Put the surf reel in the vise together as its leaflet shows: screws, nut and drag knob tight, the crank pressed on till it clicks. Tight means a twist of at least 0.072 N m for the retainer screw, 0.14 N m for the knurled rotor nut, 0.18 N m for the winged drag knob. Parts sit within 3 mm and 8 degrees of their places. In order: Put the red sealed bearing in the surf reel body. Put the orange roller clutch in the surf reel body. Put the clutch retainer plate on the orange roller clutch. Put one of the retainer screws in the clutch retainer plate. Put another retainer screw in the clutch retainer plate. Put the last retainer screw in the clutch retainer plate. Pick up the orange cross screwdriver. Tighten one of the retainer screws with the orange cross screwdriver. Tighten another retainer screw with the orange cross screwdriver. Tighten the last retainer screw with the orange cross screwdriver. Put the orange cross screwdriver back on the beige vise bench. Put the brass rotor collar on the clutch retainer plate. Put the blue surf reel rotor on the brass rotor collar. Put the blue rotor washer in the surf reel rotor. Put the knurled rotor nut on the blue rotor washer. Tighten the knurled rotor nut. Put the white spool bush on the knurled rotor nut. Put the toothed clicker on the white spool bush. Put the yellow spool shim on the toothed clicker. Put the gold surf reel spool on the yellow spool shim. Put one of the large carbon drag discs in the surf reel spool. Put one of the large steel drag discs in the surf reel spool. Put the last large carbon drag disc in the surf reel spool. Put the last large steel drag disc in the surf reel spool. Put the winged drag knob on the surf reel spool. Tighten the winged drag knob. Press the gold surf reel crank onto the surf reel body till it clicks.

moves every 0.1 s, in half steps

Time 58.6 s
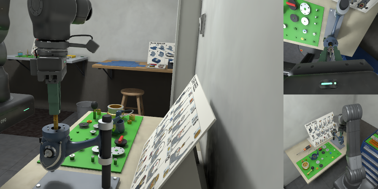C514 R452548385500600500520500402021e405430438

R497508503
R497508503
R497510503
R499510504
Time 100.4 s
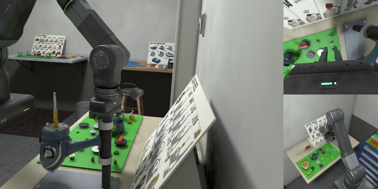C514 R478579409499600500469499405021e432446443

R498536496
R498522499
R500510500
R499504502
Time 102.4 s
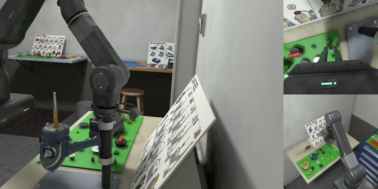C514 R479591408500600499469499405021e439455440

hold
R497498500500500500500
hold
R499498502
hold
R499498502500500500497
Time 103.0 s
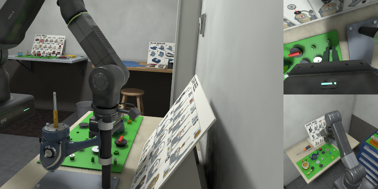C514 R479591408500600500469500405008e439455440

R499498502500500500504
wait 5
R498480499
R497458495
R488428487
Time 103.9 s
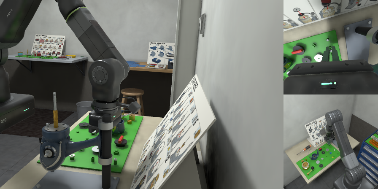C514 R478585407500600500469500405008e436452441

R478406479
R468392470
R462388462
R460388458
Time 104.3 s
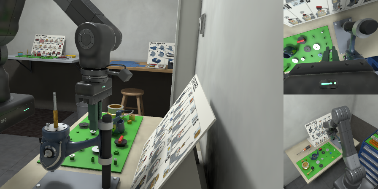C514 R471561400501600500469500405008e422439441

R464390456
R466392453
R465394452
R459396449
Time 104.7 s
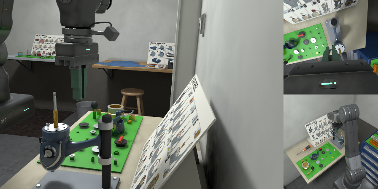C514 R464538390501600500469500405008e407430442

R453408447
R453466450
R461530456
R478576473
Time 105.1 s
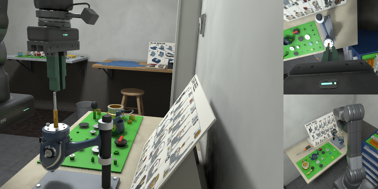C514 R455535379500600500468500405008e401428439

R491590492
R499582502
R500562503
R500540503
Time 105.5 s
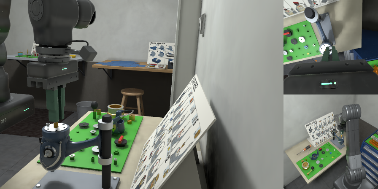C514 R455552379500600500469500405008e408433433

R500520503
R500506503
R500500503
hold
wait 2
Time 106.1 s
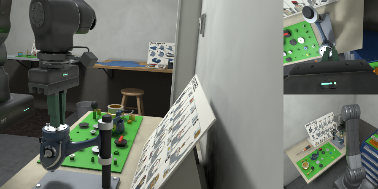C514 R455553379500600500469500405008e410434432

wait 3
R497500503
R498504506
R498506509
R498506509
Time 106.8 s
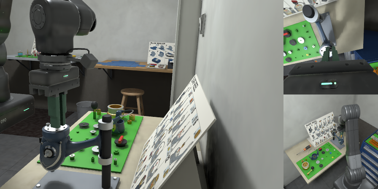C514 R455555380500600500469500405008e410434433

R498504506
R499506502
R499506502
R499506502
R499498502
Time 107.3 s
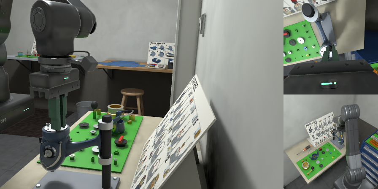C514 R455556380500600500469500405008e411435432

hold
hold
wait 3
R497498500500540500500
R496500499500582500500
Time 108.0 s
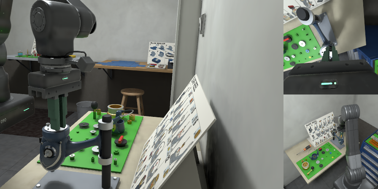C514 R455556380500600500450500414008e410435432

R494500500500596500500
R494500500500596500500
R494500500500596500500
R494500500500598500500
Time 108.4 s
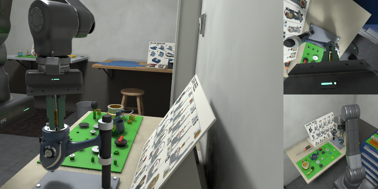C514 R454556379500600500405500469008e410435432

R494500500500598500500
R494500500500598500500
R493500502498596499500
R495500503498590499500
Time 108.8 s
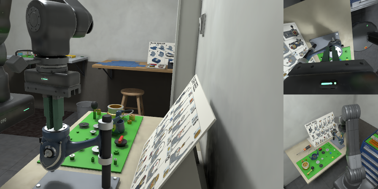C514 R453556379500600500408500540008e410434432

R496500502500556500500
R499500502500520500500
hold
hold
R499500502500500500515
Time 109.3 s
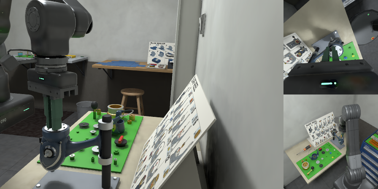C514 R453556379500600500417500555008e409434432

R499500502500500500505
hold
hold
R499498502
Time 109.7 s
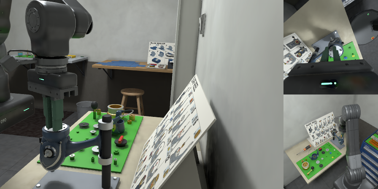C514 R453556379499600500417499556013e410434432

hold
R499494502
R499476504
R500452506
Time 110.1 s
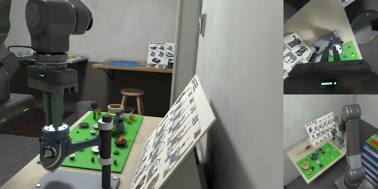C514 R453553379500600500417500555013e409434433

R498422506
R499400504
R500390506
R511396512500500500508
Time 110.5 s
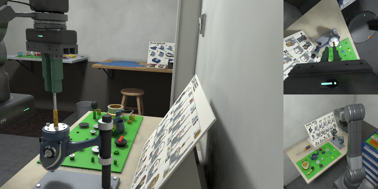C514 R453531380500600500417500555013e400427439

R534440534500506500500
R558492555500514500500
R569538564502518501500
R570566563500516500500
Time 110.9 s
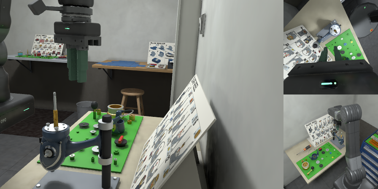C514 R466532391499600500423499564021e403427444

R566582561500514500500
R563584562500514500500
R562584560500514500500
R560586559500514497500
